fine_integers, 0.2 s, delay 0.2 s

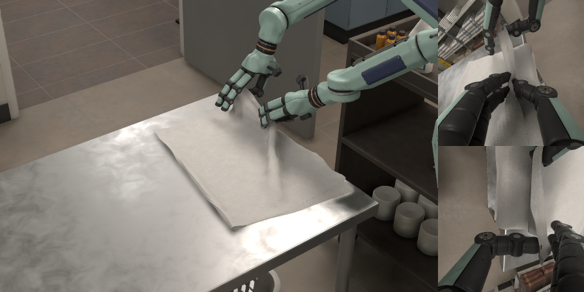R 725 -431 18, 28 26 -92, 65 66 38, 36, tips 0 32 131, 15 91 178, -15 91 178. L 644 -318 43, 74 -26 -62, -62 -62 -48, 0, tips 0 6 177, 15 -7 179, -15 -5 179. Camera 483 1478 1191, 14 -81 -57, -99 -17 0
72476,-43105,1819,11161,27085,5283,3607,0,3215,13118,1517,9078,17809,-1517,9065,17787,64413,-31843,4278,-23766,12908,-12917,0,0,564,17690,1517,-713,17931,-1517,-508,17898

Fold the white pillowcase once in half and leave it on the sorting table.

70809,-41288,1944,11377,27170,5453,3482,0,3255,12815,1517,9040,17807,-1517,8965,17809,64301,-31720,4256,-23765,12910,-12889,0,0,-1884,16292,1517,1356,16848,-1517,1532,16904
